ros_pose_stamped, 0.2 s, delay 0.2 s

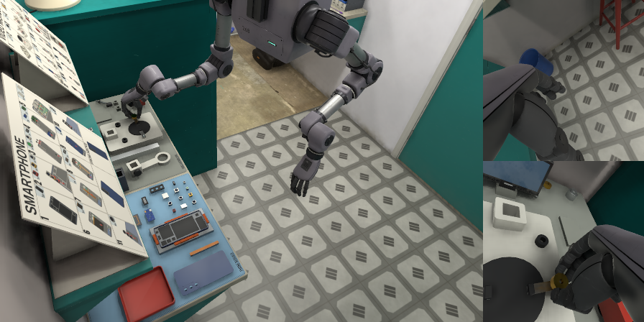R 409 -381 897, 0 1 -100, 62 -79 -1, 17, tips 14 31 125, 22 64 125, 5 62 125, -12 43 56, -28 39 52. L 82 305 826, -33 10 -94, -94 7 34, 96, tips 15 12 123, 26 -105 124, 5 -106 125, -16 -106 122, -40 -102 103. Base. Camera 900 721 1857, -50 -46 -73, -72 69 5
right_pose: {position: {x: 0.4091, y: -0.3814, z: 0.8970}, orientation: {x: -0.946, y: -0.326, z: -0.002, w: 0.007}}
right_gripper: {position: 0.0172}
right_thumb: {thumb_x: 0.0140, thumb_y: 0.0309, thumb_z: 0.1245}
right_index: {index_x: 0.0220, index_y: 0.0641, index_z: 0.1251}
right_middle: {middle_x: 0.0050, middle_y: 0.0622, middle_z: 0.1250}
right_ring: {ring_x: -0.0117, ring_y: 0.0426, ring_z: 0.0560}
right_little: {little_x: -0.0275, little_y: 0.0392, little_z: 0.0518}
left_pose: {position: {x: 0.0817, y: 0.3055, z: 0.8257}, orientation: {x: 0.663, y: -0.728, z: -0.153, w: 0.089}}
left_gripper: {position: 0.0960}
left_thumb: {thumb_x: 0.0150, thumb_y: 0.0120, thumb_z: 0.1231}
left_index: {index_x: 0.0259, index_y: -0.1054, index_z: 0.1244}
left_middle: {middle_x: 0.0050, middle_y: -0.1062, middle_z: 0.1253}
left_ring: {ring_x: -0.0161, ring_y: -0.1064, ring_z: 0.1217}
left_little: {little_x: -0.0397, little_y: -0.1020, little_z: 0.1032}
base: {forward: 0.0000, left: 0.0000, turn_left: 0.000}

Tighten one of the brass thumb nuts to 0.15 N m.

right_pose: {position: {x: 0.4111, y: -0.3822, z: 0.8969}, orientation: {x: -0.994, y: 0.106, z: 0.000, w: 0.003}}
right_gripper: {position: 0.0022}
right_thumb: {thumb_x: 0.0155, thumb_y: 0.0378, thumb_z: 0.1230}
right_index: {index_x: 0.0220, index_y: 0.0615, index_z: 0.1246}
right_middle: {middle_x: 0.0050, middle_y: 0.0596, middle_z: 0.1240}
right_ring: {ring_x: -0.0116, ring_y: 0.0421, ring_z: 0.0561}
right_little: {little_x: -0.0273, little_y: 0.0393, little_z: 0.0517}
left_pose: {position: {x: 0.0822, y: 0.3050, z: 0.8256}, orientation: {x: 0.663, y: -0.728, z: -0.152, w: 0.090}}
